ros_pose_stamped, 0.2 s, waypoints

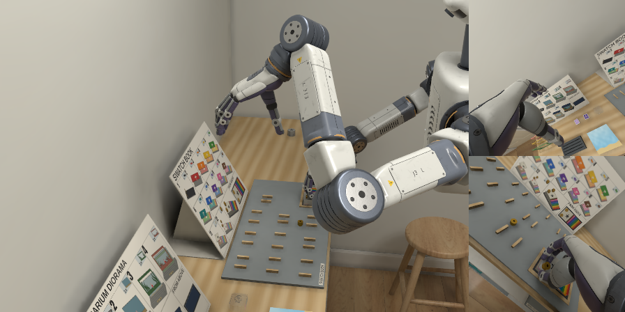R 401 -396 49, -1 -1 -100, 99 17 -1, 21, tips 15 29 124, 24 65 125, 6 65 125, -10 40 66, -21 39 60. L 519 247 548, 0 0 -100, -100 0 0, 96, tips 15 12 123, 21 -106 124, 4 -106 125, -13 -107 122, -28 -104 102. Base. Camera 329 1364 1015, 18 -89 -42, -98 -19 -2
right_pose: {position: {x: 0.4011, y: -0.3964, z: 0.0486}, orientation: {x: -0.644, y: -0.765, z: 0.004, w: 0.000}}
right_gripper: {position: 0.0212}
right_thumb: {thumb_x: 0.0152, thumb_y: 0.0287, thumb_z: 0.1241}
right_index: {index_x: 0.0238, index_y: 0.0647, index_z: 0.1254}
right_middle: {middle_x: 0.0063, middle_y: 0.0651, middle_z: 0.1250}
right_ring: {ring_x: -0.0096, ring_y: 0.0400, ring_z: 0.0656}
right_little: {little_x: -0.0210, little_y: 0.0392, little_z: 0.0597}
left_pose: {position: {x: 0.5191, y: 0.2469, z: 0.5483}, orientation: {x: -0.707, y: 0.707, z: 0.000, w: 0.000}}
left_gripper: {position: 0.0960}
left_thumb: {thumb_x: 0.0150, thumb_y: 0.0120, thumb_z: 0.1231}
left_index: {index_x: 0.0211, index_y: -0.1056, index_z: 0.1242}
left_middle: {middle_x: 0.0040, middle_y: -0.1062, middle_z: 0.1253}
left_ring: {ring_x: -0.0126, ring_y: -0.1069, ring_z: 0.1215}
left_little: {little_x: -0.0282, little_y: -0.1044, little_z: 0.1022}
base: {forward: 0.0000, left: 0.0000, turn_left: 0.000}

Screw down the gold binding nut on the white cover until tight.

right_pose: {position: {x: 0.4013, y: -0.3972, z: 0.0496}, orientation: {x: -0.542, y: -0.840, z: 0.002, w: 0.003}}
right_gripper: {position: 0.0214}
right_thumb: {thumb_x: 0.0153, thumb_y: 0.0286, thumb_z: 0.1241}
right_index: {index_x: 0.0241, index_y: 0.0640, index_z: 0.1253}
right_middle: {middle_x: 0.0063, middle_y: 0.0652, middle_z: 0.1250}
right_ring: {ring_x: -0.0096, ring_y: 0.0400, ring_z: 0.0652}
right_little: {little_x: -0.0208, little_y: 0.0392, little_z: 0.0598}
left_pose: {position: {x: 0.5187, y: 0.2475, z: 0.5485}, orientation: {x: -0.708, y: 0.707, z: 0.000, w: 0.000}}
